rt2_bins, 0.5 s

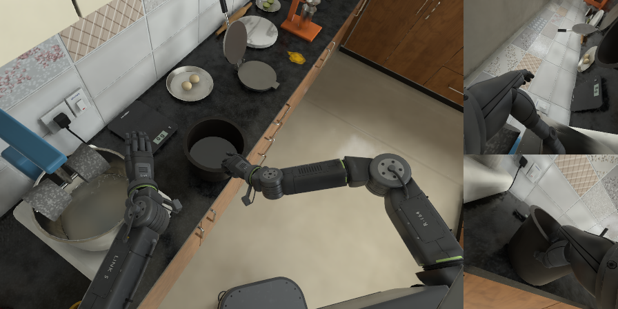R 559 163 86, 26 17 -95, 80 52 31, 0, tips 17 43 101, 15 52 104, 5 48 105, -10 45 101, -23 88 86. L 550 420 257, 56 31 -77, -83 20 -52, 81, tips 14 31 89, 17 -110 90, 3 -110 91, -10 -111 88, -26 -105 70. Camera 200 321 906, 45 -20 -87, -21 -97 11

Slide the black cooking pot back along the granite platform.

0 128 128 128 128 128 128 255 128 128 128 128 128 129 128 128 128 128 128 128 128 124 131 128 132 127 128 128 128 0 128 128 128 128 128 128 128 128 128 128 128 128 128 128 128
